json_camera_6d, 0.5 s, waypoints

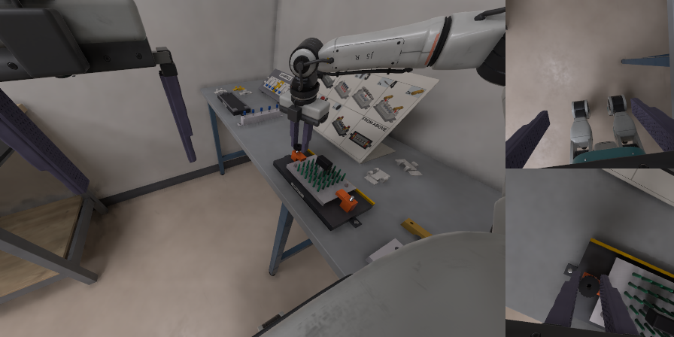R 157 -78 564, 15 62 77, 67 51 -55, 31. L -159 -4 234, 0 73 68, 90 -30 32, 128. Base. Head -26 43. Camera 405, 0 -73 -68
{"right": {"position": [0.157, -0.078, 0.564], "rotation": [0.730, -0.595, 0.337, 0.667, 0.508, -0.545], "gripper": 0.031}, "left": {"position": [-0.159, -0.004, 0.234], "rotation": [-0.439, -0.612, 0.658, 0.898, -0.301, 0.320], "gripper": 0.128}, "base": [0.000, 0.000, 0.000], "head": [-0.450, 0.749]}

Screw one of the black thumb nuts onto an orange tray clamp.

{"right": {"position": [0.157, -0.077, 0.562], "rotation": [0.911, -0.394, 0.121, 0.365, 0.634, -0.682], "gripper": 0.000}, "left": {"position": [-0.158, -0.004, 0.235], "rotation": [-0.439, -0.612, 0.658, 0.898, -0.301, 0.320], "gripper": 0.128}, "base": [0.000, 0.000, 0.000], "head": [-0.448, 0.749]}
